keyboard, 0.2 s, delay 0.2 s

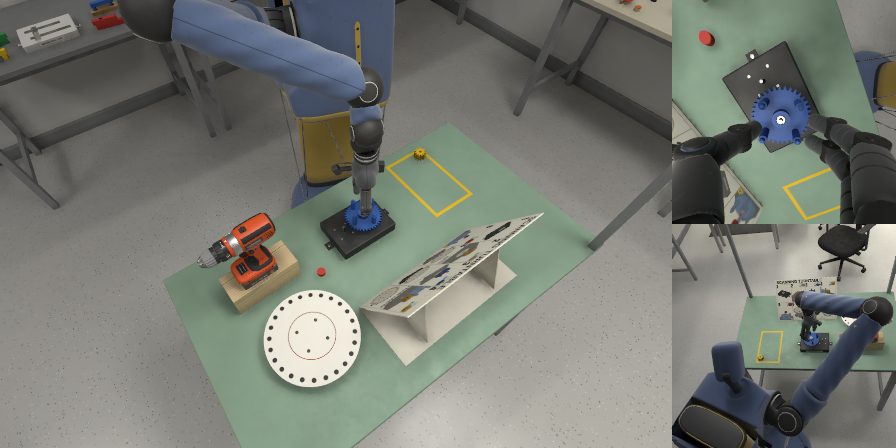R 49 873 660, -1 100 0, -5 0 100, 58, tips 0 -41 177, 15 41 178, -15 40 178. Base. Camera 1853, -3 83 55, 100 3 0

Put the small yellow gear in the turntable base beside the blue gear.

> d1 z8
